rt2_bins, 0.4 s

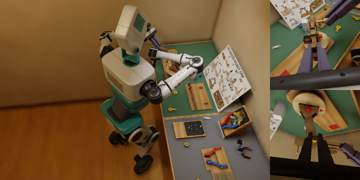R 440 37 204, 71 13 -69, -18 98 0, 14. L 478 155 203, 14 -81 -57, -98 -18 0, 11. Base. Camera -522 -830 1407, 37 51 -77, 77 -64 -5

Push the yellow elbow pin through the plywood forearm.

0 134 129 128 128 128 128 255 128 128 128 128 128 128 255 128 128 128
